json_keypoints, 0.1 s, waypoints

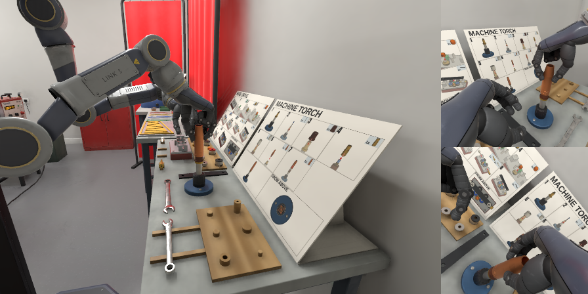R 509 -33 169, 4 -4 -100, 95 30 3, 17, tips 15 30 124, 24 61 125, 6 64 125, -10 43 56, -22 42 51. L 478 111 151, -12 -66 -74, -90 39 -20, 25, tips 15 -27 124, 23 -67 126, 6 -67 126, -10 -40 66, -21 -40 59. Base. Camera 432 -605 328, 23 92 -32, 97 -23 4
{"right": {"points": [504.0, -28.4, 289.2, 491.3, -38.8, 168.8, 526.8, -27.7, 169.9], "thumb": [14.8, 29.9, 123.9], "index": [23.9, 60.7, 124.7], "middle": [5.6, 63.6, 125.0], "ring": [-10.0, 43.2, 55.6], "little": [-21.9, 42.2, 50.7]}, "left": {"points": [493.3, 189.7, 240.8, 458.2, 119.8, 147.0, 498.8, 102.1, 155.9], "thumb": [14.6, -26.8, 124.5], "index": [23.4, -66.7, 125.6], "middle": [5.8, -67.4, 125.7], "ring": [-10.2, -40.4, 65.8], "little": [-21.4, -39.5, 59.3]}, "base": [0.0, 0.0, 0.000]}

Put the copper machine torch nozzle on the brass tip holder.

{"right": {"points": [505.7, -30.0, 282.9, 498.2, -36.8, 162.7, 520.1, -30.0, 163.2], "thumb": [18.2, 59.5, 112.0], "index": [21.2, 49.0, 120.1], "middle": [5.8, 47.3, 117.2], "ring": [-10.2, 42.6, 56.2], "little": [-21.5, 42.1, 50.7]}, "left": {"points": [493.9, 189.7, 240.7, 458.4, 120.1, 146.8, 499.6, 102.0, 155.8], "thumb": [14.3, -26.2, 124.5], "ring": [-10.3, -40.4, 65.8], "little": [-21.1, -39.6, 59.3]}, "base": [0.6, 0.0, 0.000]}
